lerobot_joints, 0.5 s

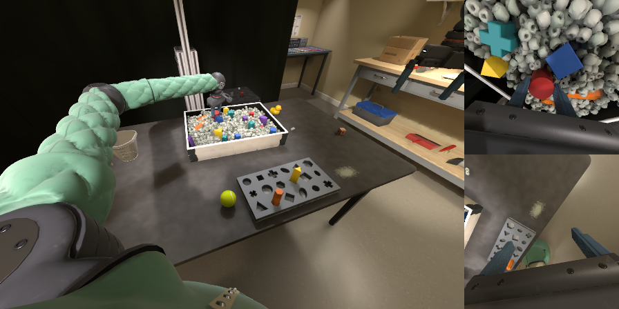R joints 91 44 -65 90 -90 116 -135, 835 -302 400, 0 0 -100, 0 -100 0, 110. L joints 89 53 -94 80 76 -83 -77, 925 504 116, 15 19 -97, -96 27 -9, 44. Torso joints 575. Base. Head 24 42. Camera 141 36 590, 67 30 -68, 41 -91 0
{"right_j1.pos": 91.2, "right_j2.pos": 44.5, "right_j3.pos": -65.0, "right_j4.pos": 89.6, "right_j5.pos": -89.7, "right_j6.pos": 115.5, "right_j7.pos": -134.7, "right_grip.pos": 100, "left_j1.pos": 89.1, "left_j2.pos": 53.4, "left_j3.pos": -93.7, "left_j4.pos": 80.3, "left_j5.pos": 76.0, "left_j6.pos": -82.6, "left_j7.pos": -76.6, "left_grip.pos": 40, "t1.pos": 575.2, "forward.pos": 0.0, "left.pos": 0.0, "turn_left.pos": 0.0, "pan.pos": 24.2, "tilt.pos": 42.2}

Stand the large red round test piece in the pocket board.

{"right_j1.pos": 91.1, "right_j2.pos": 44.5, "right_j3.pos": -65.0, "right_j4.pos": 89.7, "right_j5.pos": -89.7, "right_j6.pos": 115.5, "right_j7.pos": -134.7, "right_grip.pos": 100, "left_j1.pos": 91.9, "left_j2.pos": 51.5, "left_j3.pos": -88.5, "left_j4.pos": 71.8, "left_j5.pos": 87.5, "left_j6.pos": -92.0, "left_j7.pos": -84.8, "left_grip.pos": 19, "t1.pos": 575.7, "forward.pos": 0.1, "left.pos": 0.0, "turn_left.pos": 0.0, "pan.pos": 24.2, "tilt.pos": 42.1}
